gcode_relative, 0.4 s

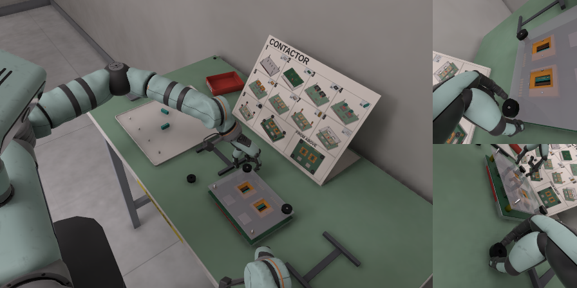R 476 -238 874, 0 0 -100, 70 71 0, 12, tips 13 22 104, 13 55 106, 6 38 53. L 614 21 917, 0 0 -100, -71 70 0, 27, tips 13 -12 105, 12 -66 106, 6 -36 62. Base. Camera 211 -488 1647, 36 61 -70, 86 -51 0

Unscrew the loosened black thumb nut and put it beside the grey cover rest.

T1 G91 G1 X0.0 Y0.0 Z0.0 A0.0 B0.0 C0.0 S2.1
T1 M100 (thumb) -0.7 -11.2 3.0
T1 M100 (index) -1.5 11.2 3.8
T2 G91 G1 X0.0 Y0.0 Z0.0 A0.0 B0.0 C0.0 S27.6
